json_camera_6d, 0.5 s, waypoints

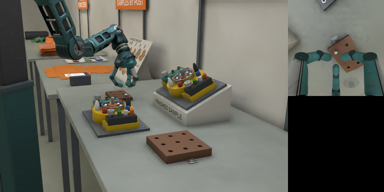R -81 -41 1418, 0 97 26, -72 -18 67, 27, tips 0 -22 136, 19 11 136, -19 11 137. Base. Camera 400, 0 -96 -27
{"arm": {"position": [-0.081, -0.041, 1.418], "rotation": [-0.692, 0.191, -0.696, -0.722, -0.178, 0.669], "gripper": 0.027, "thumb": [0.000, -0.022, 0.136], "index": [0.019, 0.011, 0.136], "middle": [-0.019, 0.011, 0.137]}, "base": [0.000, 0.000, 0.000]}

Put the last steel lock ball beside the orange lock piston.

{"arm": {"position": [-0.081, 0.002, 1.431], "rotation": [-0.692, 0.190, -0.697, -0.722, -0.183, 0.667], "gripper": 0.018, "thumb": [0.000, -0.016, 0.136], "index": [0.015, 0.009, 0.136], "middle": [-0.015, 0.008, 0.137]}, "base": [0.000, 0.000, 0.000]}
